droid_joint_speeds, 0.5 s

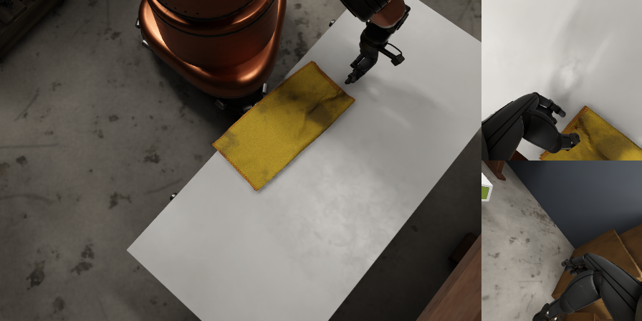R joints -9 47 -19 134 4 -37 -10, 427 -168 709, -1 0 -100, 100 0 -1, 81, tips 13 -10 103, 18 89 104, 3 90 105, -11 90 102. L joints 77 74 -35 97 105 48 -10, 18 511 495, 79 -7 -61, 60 -7 80, 21, tips 13 -16 105, 12 -63 105, 5 -36 62, -8 -34 56. Torso joints 14. Camera 595 685 1678, -18 -20 -96, -66 75 -3

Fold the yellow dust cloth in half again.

[0.00, 0.00, 0.00, 0.00, 0.00, 0.00, 0.00, 0.00, 0.000, 0.000, 0.000, 0.000, 0.000, 0.000, 0.000, 0.000, 0.000, 0.000, 0.000, 0.000, -0.10, 0.04, 0.02, -0.07, -0.06, -0.06, -0.02, 0.74, 0.000, 0.000, 0.000, 0.000, 0.000, 0.000, 0.000, 0.000, 0.000, 0.000, 0.000, 0.000, 0.000]
